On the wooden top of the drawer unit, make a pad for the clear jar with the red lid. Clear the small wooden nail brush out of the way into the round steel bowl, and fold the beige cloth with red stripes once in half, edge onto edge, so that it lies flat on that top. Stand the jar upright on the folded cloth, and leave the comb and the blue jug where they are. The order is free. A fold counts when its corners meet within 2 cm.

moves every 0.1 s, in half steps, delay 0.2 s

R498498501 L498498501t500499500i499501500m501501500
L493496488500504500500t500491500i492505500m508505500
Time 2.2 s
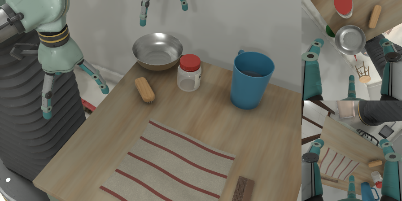C548 R450640389500600500549500587142t500418647i571541647m429541647e392592352 L503635468500600500451500413142t500582647i571459647m429459647e491588536

L488496465500512500500t500488500i490506500m510506500
L481496433500522500500t500489500i490505500m510505500
L475498405500532500500t500492500i491505500m510505500
L471512389500540500500t500494500i490506500m510505500
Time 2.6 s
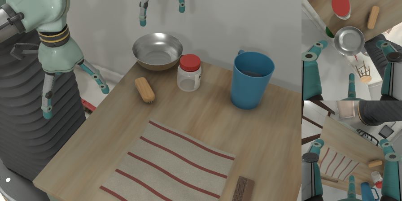C548 R451640389500600500549500587142t500418647i571541647m429541647e392592352 L502635463500600500446500416125t500570647i561465647m439465647e491588532

L469532390499546498500t500495500i490506500m510506500
L472560404499546498500t500495500i490506500m509506500
L476584420499546498500t500493500i490506500m510506500
R497496504 L482604437498546501500t500492500i496502500m508505500
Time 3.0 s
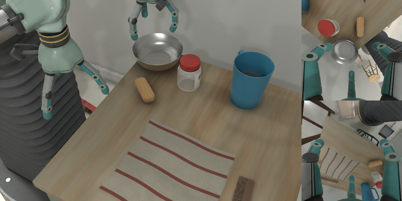C548 R450640389500600500549500587142t500418647i571541647m429541647e392592352 L497639444500600501427500432103t500563647i550471647m450471647e491589514

L485618451498544501500t500491500i496502500m504502500e501580447
L489622463498540501500t500492500i497502500m503501500e500582457
L491618471499534498500t500501500i499501500m501501500e498584467
L491598480499524498500t500497500i490506499m510506499e498566474
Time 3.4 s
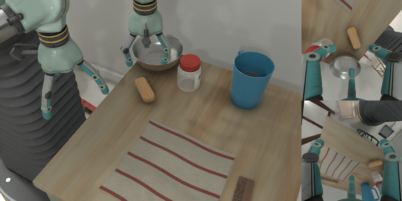C548 R450640389500600500549500587142t500418647i571541647m429541647e392592352 L495659434500600501411500453086t500553647i544475647m457475647e491600505

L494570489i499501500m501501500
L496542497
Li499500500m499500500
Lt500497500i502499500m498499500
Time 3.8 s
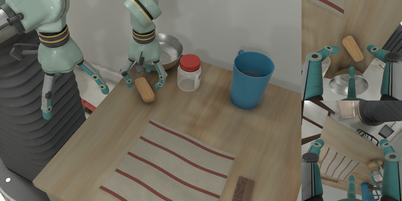C548 R450640389500600500549500587142t500418647i571541647m429541647e392592352 L494673431500600501407500463077t500551647i539478647m462478647e491608502

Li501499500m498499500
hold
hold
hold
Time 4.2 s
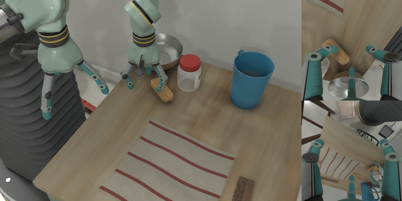C548 R450640389500600500549500587142t500418647i571541647m429541647e392592352 L494674431500600500407500463080t500548647i541476647m459476647e491610502

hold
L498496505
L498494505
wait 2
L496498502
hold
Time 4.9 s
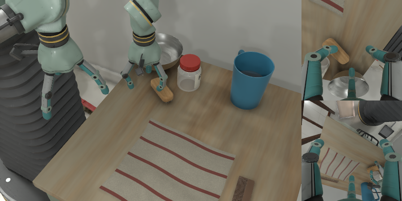C548 R450640389500600500549500587142t500418647i571541647m429541647e392592352 L494674432500600500407500463080t500548647i541476647m459476647e491610502

L501498502t500496500i496502500m504502500
L519498501500496500500t500495500
L540498499500490500500t500495500i496503500m504502500
L560500498500484500500t500496499i496503499m505502499
L568504496500482500500t500491498i489506498m511506498
L555516498500486500500t500499500i499500500m501501500
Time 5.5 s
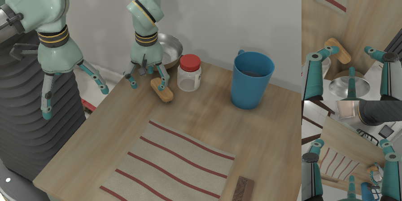C548 R450640389500600500549500587142t500418647i571541647m429541647e392592352 L497674432500600500408500461072t500543647i538478647m462478647e491610502

L536530499
L514538501499496498500t500504501
L504536503
L499524503m499499500
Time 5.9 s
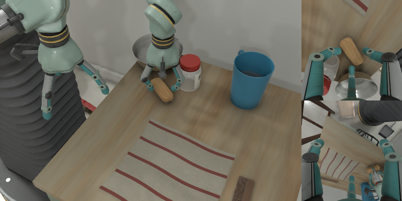C548 R450640389500600500549500587142t500418647i571541647m429541647e392592352 L507677431499600501412500453063t500540647i534480646m466480646e490611499

hold
hold
hold
hold
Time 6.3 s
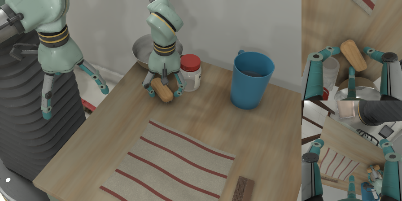C548 R450640389500600500549500587142t500418647i571541647m429541647e392592352 L508682431500600500412500452067t500541647i536479647m464479647e490614499

Lt500495500i496503500m504503500
hold
Lt500495500i496503500m504503500
Lt500494500i495502500m504502500
Lt500495500i495502500m505502500
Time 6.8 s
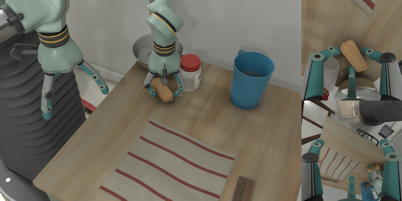C548 R450640389500600500549500587142t500418647i571541647m429541647e392592352 L508682431500600500412500453060t500537647i533481647m467481647e490614499

Lt500495500i495502500m504502500
Lt500499500i496503500m504503500
Li500501500m504503500
Lm504503500
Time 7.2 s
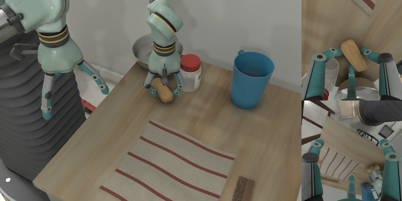C548 R450640389500600500549500587142t500418647i571541647m429541647e392592352 L508682431500600500412500453050t500533647i528483647m471483647e490614499

Lm505503500
Lm505503500
Lm505504500
Lt500496499i497502499m503503498
Lt500490497i490506497m508507496
Lt500485495i484509494m514510493
Lt500484495i485510494m514511493
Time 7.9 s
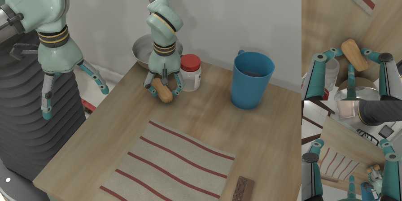C548 R450640389500600500549500587142t500418647i571541647m429541647e392592352 L508682431500600500412500453044t500533647i526484646m478485646e490614499

Lt500483495i491510496
Lt500484495i498509498m505511496
Li495508497m507510496
hold
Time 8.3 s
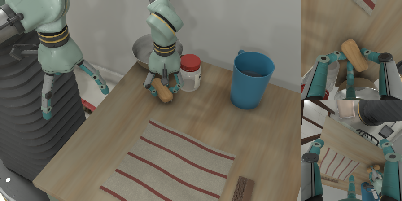C548 R450640389500600500549500587142t500418647i571541647m429541647e392592352 L508682431500600500412500452033t500533647i516486643m487486643e490614499

hold
L497476504500498500500
L498450505500496500500m503510497
L498414510498492501500
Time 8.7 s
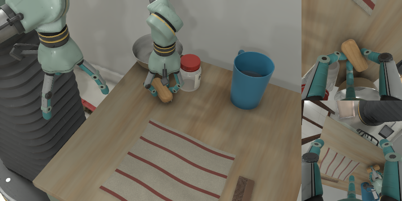C548 R450640389500600500549500587142t500418647i571541647m429541647e392592352 L508682431500600500412500452030t500533647i514487643m490487643e490614499

L499394519498490501500
L496382536500488500500e506438533
L495386555500486500500i498508498m502510497
L493412585500486500500
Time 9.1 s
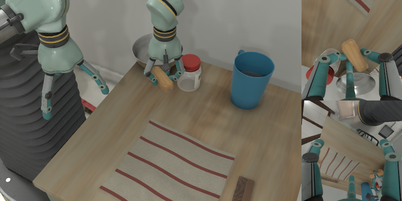C548 R450640389500600500549500587142t500418647i571541647m429541647e392592352 L508668432500600500414500449030t500533647i514487643m490487643e490607501

L492444608500486500500
L493474628501486502500i498509498m501511497
L492492631501486502500
L492512626501486502500
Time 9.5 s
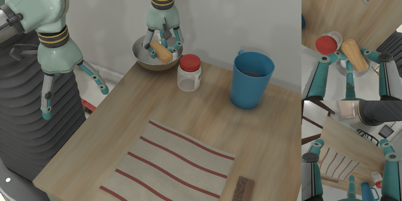C548 R450640389500600500549500587142t500418647i571541647m429541647e392592352 L507654446501600499419500442030t500533647i514487643m489487643e493598514

L492532613501488502500
L494554582501490502500
L495568550501492502500
L497572520i499510498m501512497
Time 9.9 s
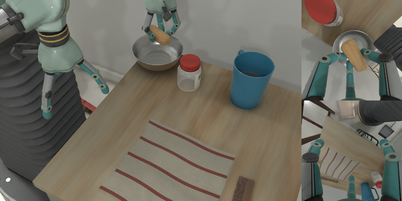C548 R450640389500600500549500587142t500418647i571541647m429541647e392592352 L506659469500600499424500435030t500533647i514487643m489487643e493601539

L497570506502498499500
L498568501
L497566499
L496556500
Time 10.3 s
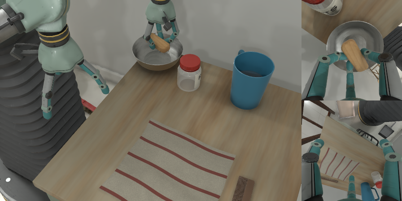C548 R451640389500600500549500587142t500418647i571541647m429541647e392592352 L506671472500600500425500433030t500533647i514487643m489487643e493608541

L498544501
L498526501
hold
Li500510498m500512497
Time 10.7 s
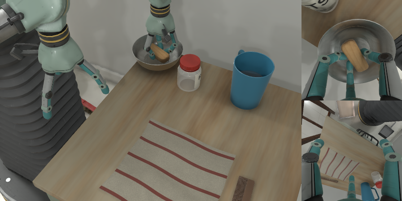C548 R450640389500600500549500587142t500418647i571541647m429541647e392592352 L506680472500600500425500433030t500533647i514487643m489487643e493613541

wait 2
Lt500491497i500504499m501504499
Lt500499500i500500501m501500500
Lt500501500i501499500m499499500
Lt500503500i503499500m497499500
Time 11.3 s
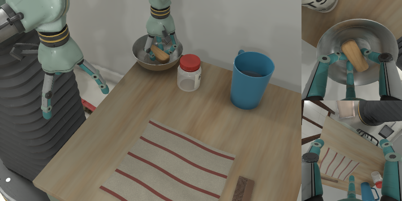C548 R450640389500600500549500587142t500418647i571541647m429541647e392592352 L506680472500600500425500433030t500534647i514487643m489487643e493614541

Lt500504500i504499500m496499500
Lt500506500i512496502m487496502
Lt500504500i513496503m484496503
Lt500500499i512497503m486497503
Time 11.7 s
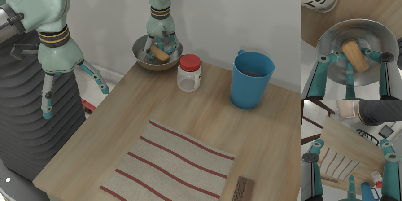C548 R450640389500600500549500587142t500418647i571541647m429541647e392592352 L506681472500600500425500433036t500537647i516485643m487485643e493614541

Lt500496499m491499502
Li504500501m495500501
hold
hold
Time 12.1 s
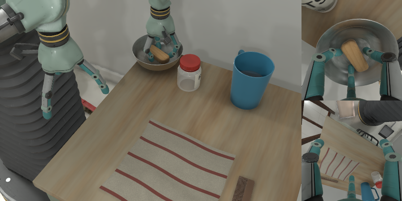C548 R450640389500600500549500587142t500418647i571541647m429541647e392592352 L506681472500600500425500433055t500539647i529482646m472482646e493614541

Li501500500
hold
L497498499m499500500
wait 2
R509500495500492500500t500508500i493496500m507496500 L496478502499502498500
R522504491500484500500t500512500i490494500m510494500 L496454500497504495500
R541510483500470500500t500511500i490494500m510494500 L496422500495506491500e499466512
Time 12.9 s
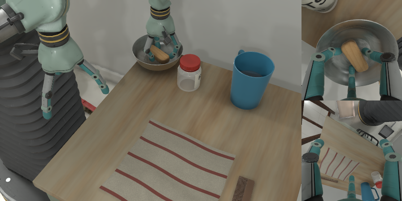C548 R451640389500600500548500587142t500420647i569540647m431540647e392592352 L506680472500600500425500434057t500537646i531482647m469482646e493614541

R554512478500462500500t500508499i491495499m509495499 L489404497493508488500
R565516473499456498500t500506500i497498500m503498500 L469402480493510486500
R568516471499454498500t500505500i497498500m503498500 L443416460492512484500
R570516470499452498500t500500501i492496501m507496501 L418444439492512484500
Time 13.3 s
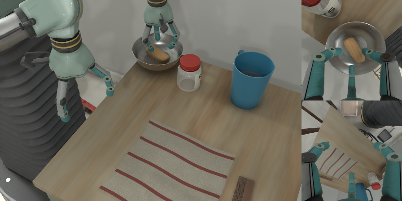C548 R459642385499600500530500595116t500433647i557533647m443533647e396592355 L505666471507600496423503437057t500537646i531482647m469482646e492607543

R568516471499452498500t500498500i498499500m502499500 L405466428493510483500
R568516471499452498500t500501500i496498500m504498500 L399482424494510485500
R568518471499452498500t500513500i487492500m514492500 L399486424493510486500
R566520472499452498500t500503500i499499500m502499500 L406486430493510488500
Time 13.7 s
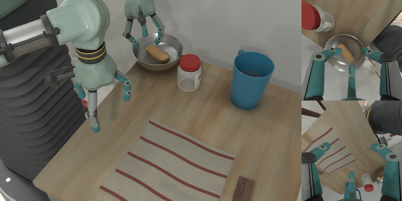C548 R472645380500600500502500600110t500434647i553531647m446531647e404591360 L490659459516598491419508442057t500537646i531482647m469482646e493602533

R563522474499450498500t500499499i505503499m495503499 L414486437494508489500
R556530477499450498500 L434488451495506491500
R550538478499452498500 L453492466e497502452
R543550482499452498500t500499500 L475496484496504497500e497512472
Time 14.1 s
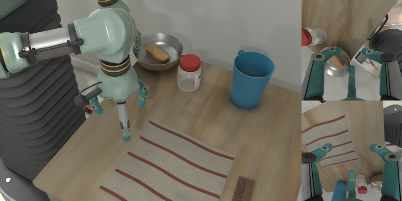C548 R482649376499600500476500597105t500438647i552530647m449530647e411592366 L477657449522597488417512445057t500537646i531482647m469482646e494601521

R535556486499452498500 Le499512489
R528564490499452498500
R523570492499454498500 L496498502500500500500
R517576493500460500500 L496498502
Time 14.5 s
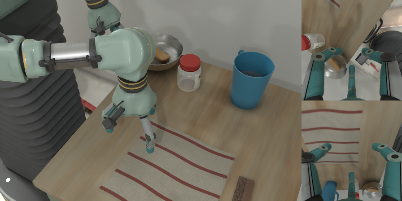C548 R491659372500600500446500584111t500436646i555532646m445532646e419599374 L473656445524596485416512447057t500537646i531482647m469482646e493601515

R513576495500466500500
R505568497
R500554500499490498500
R496530502
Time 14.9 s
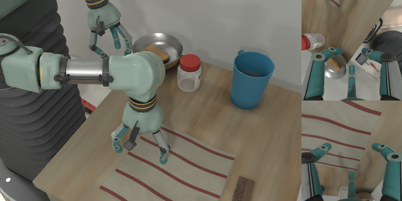C548 R494671371499600501431499572111t500436646i555532646m445532646e423605377 L473656445524596486416512447057t500537646i531482647m469482646e493601515

hold
hold
hold
hold
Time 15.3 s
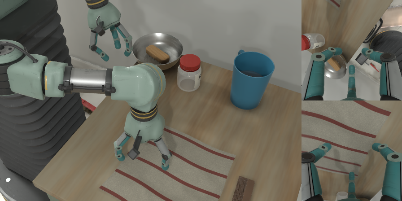C548 R494677371500600500429500570111t500436646i555532646m445532646e423610378 L473656445523596486416512447057t500537646i531482647m469482646e493601515

hold
R495496503
R491494505 L498498501
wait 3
R496500500
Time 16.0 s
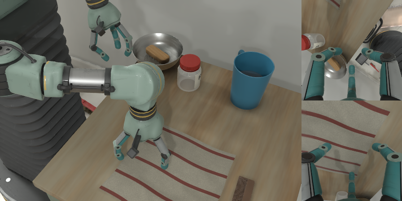C548 R494676371500600500429500570111t500436646i555532646m445532646e423609377 L473657445524596486416512447057t500537646i531482647m469482646e493601515

R496510502
R496524502
R495534503
R494536501
R495534503
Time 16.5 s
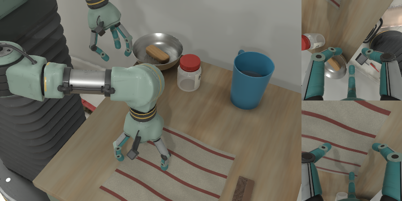C548 R494679371500600500429500570111t500436646i555532646m445532646e423612378 L473657445523596486416512447057t500537646i531482647m469482646e493601515

R496528502
R496518502
hold
hold
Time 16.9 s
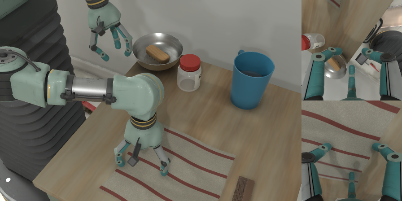C548 R493685371500600500429500570111t500436646i555532646m445532646e423615378 L473657445523596486416512447057t500537646i531482647m469482646e493601515

hold
R486500512
R476500524
R463500538i500500501
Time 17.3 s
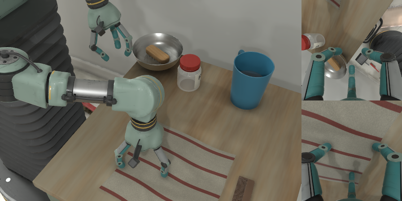C548 R493686371500600500429500570111t500436646i555532646m445532646e423615378 L473657445523596486416512447057t500537646i531482647m469482646e493601515

R454500545
R450500551i500501501
R448500555
R448500555
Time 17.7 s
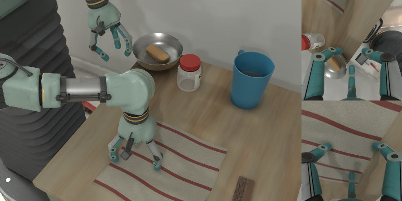C548 R488686377500600500429500570112t500436646i556531647m445532646e419614373 L473656445523596486416512447057t500537646i531482647m469482646e493601515

R448500555
R448500555i498502500m500501501
R448500555
R447500553
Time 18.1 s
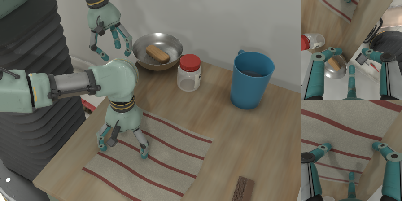C548 R479686387500600500429500570112t500436646i556532647m445532646e413613366 L473657445523596486416512447057t500537646i531482647m469482646e493601515

R450502551
R459502542
R469500532
R481494519
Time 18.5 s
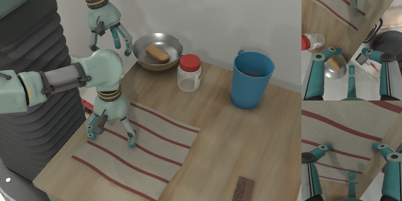C548 R471686396500600500429500570112t500436646i555532647m444532647e410613363 L473656445523596486416512447057t500537646i531482647m469482646e493601515

R489484508i499500500
R495466503
R498452501i500499500m500500499
R498460501i501499500
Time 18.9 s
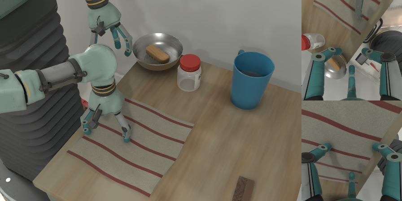C548 R469685398500600500429500570112t500436646i555533647m445533647e409613362 L473657445523596486416512447057t500537646i531482647m469482646e493601515

hold
hold
hold
hold
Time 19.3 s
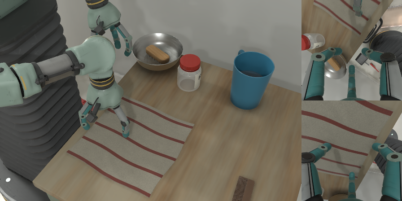C548 R469679398500600500429500570112t500436646i555532647m445533646e409609362 L473656445524596486416512447057t500537646i531482647m469482646e493601515

Rm500499500
hold
R501498502
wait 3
R515494490495498496500t500504500i496498500m505498500 L492504481499500498500i499500500
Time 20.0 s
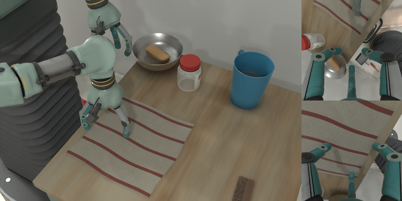C548 R469679398500600500429500570112t500436646i555532647m444532646e409609362 L473657445523596486416512447057t500537646i531482647m469482646e493601515

R535490477493494490500t500512500i490494500m511494500 L484510457498502496500t500497499i495503498m505502499
R566486458486490482500i490494500m511494500 L473520424496502493500t500498500i499501500m501500500
R586484445483488477500t500508500i490494500m511493500 L468526401495504491500t500497500i496503499m504502499
R602482437479486473500t500504500i490494500m511494500 L463530384494504489500t500500501i502499501m499500501
R608480434478484471500t500504500i490494500m511494500 L461532378494504489500
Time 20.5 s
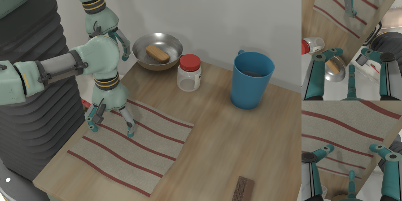C548 R477678393506600496427508568090t500447646i547527647m454527646e411608364 L470659437526595484416514447052t500535646i529483646m471483646e491602503

R608480434475484470500t500505500i490494500m510494500 L460534377493504488500m498499501e454530382
R606482435475484470500t500509500i491495500m504497500e530520536 L461536383493504488500e447524390
R600488441477484469500t500512500i495498500m504497500 L472550400493504488500e450520406
R589502446479486473500t500512500i496498500m503498500 L483564421493504488500e456514430
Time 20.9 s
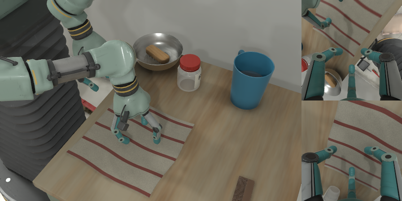C548 R493676383521597486424525560072t500451646i537521647m465520646e415608368 L465664418530593482416517449053t500535647i530483647m470483647e486604488

R564514462483488477500t500505499i492495498m509495498 L497562452e473518458
R537524480487492484500t500502500i499499500m502499500 L501550477494502494500
R513518495t500505499i494496498m506497499 L504526495
R503506501t500502501i503502501m497502501
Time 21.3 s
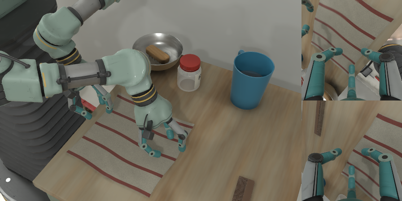C548 R510675372537590477425544549054t500464646i530517646m470517646e419612372 L462674403537591478416522450054t500535647i530483647m470483647e477607473

hold
R496498502499500498500
Rt500499500
hold
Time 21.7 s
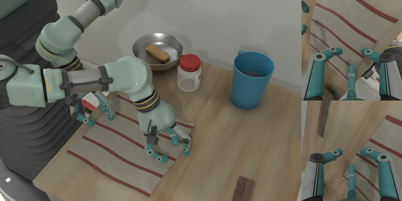C548 R512678371541588475425548546052t500465647i530517647m471517646e419615373 L462678402537590477416522450054t500535647i530483647m470483647e477609473

hold
hold
R498496505
L500498504
hold
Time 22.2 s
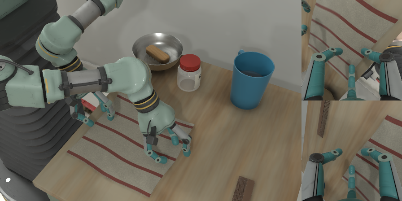C548 R512678371541587475426548546054t500465647i530518647m470517646e419615372 L462678402537590477416522450054t500535647i530483647m470483647e477609473

hold
hold
R496506502498500501500 L498506501
R496516500 L495516498498500501500e499506498
R495524498e504518507 L494524497e494510494
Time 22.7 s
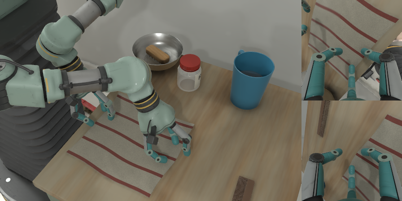C548 R512678371541587475426548546054t500465647i530518647m470517646e419615372 L462678402537590477416522450054t500535647i530483647m470483647e477609473

R495526498498500501500 L495524498e494508494
R497520499e506514511 L497520499e496512497
R496516502 L498516501e500510500
L499514503
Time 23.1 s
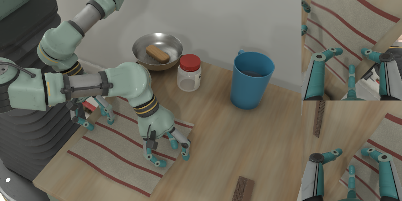C548 R512682371541588474425548546054t500465647i530518647m470517646e419617373 L462682401537590476416521450054t500535647i530483647m470483647e477610472

L499504503
Ri500502500 Lt500501500
Rm500503501
Ri500502500 Lt500502500m498501500
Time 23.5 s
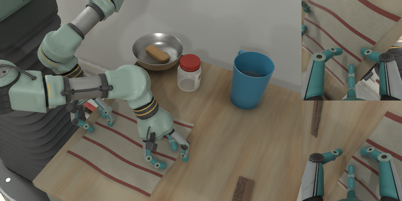C548 R511684371541587474425549545053t500465647i530516646m470516646e419619373 L462684401537590476416521450053t500534647i530483647m471482646e476611472

Rt500505500i496500500m503500501 Lt500497500i496502500m502503500
R496504502t500512500i490495501m510496501 L497504504t500489500i489506500m509507500
R493506504t500512500 L496506505
R493508504t500511500i490494500m511495500 L494506506t500489500i490506500m509506500
R493506504i494498500m505498500 Lt500493498i489506496m509506497
